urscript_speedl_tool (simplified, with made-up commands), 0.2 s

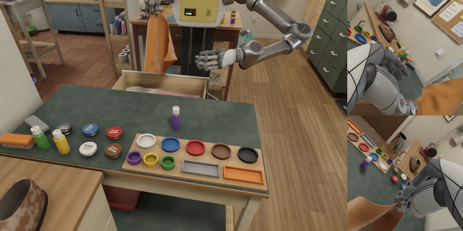R -75 233 955, -18 98 -6, -13 -9 -99, 0, tips 17 42 136, 27 53 135, 6 53 137, -11 52 131. L 117 402 906, -93 11 35, 35 0 94, 53, tips 13 -16 134, 25 -85 135, 6 -86 135, -11 -86 131. Base. Camera 1376, 0 63 78, 100 0 0

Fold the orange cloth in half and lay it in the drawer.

right: speedl(in_tool([0.003, 0.004, 0.000, -0.05, 0.02, -0.30]), a=5)
right: rq_move(255)
right: set_thumb([0.000, 0.000, 0.005])
right: set_index([0.000, 0.000, 0.000])
right: set_middle([0.000, 0.000, 0.000])
right: set_ring([0.000, 0.000, 0.000])
left: speedl(in_tool([-0.010, -0.033, 0.004, -0.34, 0.08, 0.08]), a=5)
left: rq_move(124)
left: set_thumb([0.000, 0.000, 0.000])
left: set_index([0.000, 0.000, 0.000])
left: set_middle([0.000, 0.000, 0.000])
left: set_ring([0.000, 0.000, 0.000])
set_base([0.000, 0.000, 0.00])
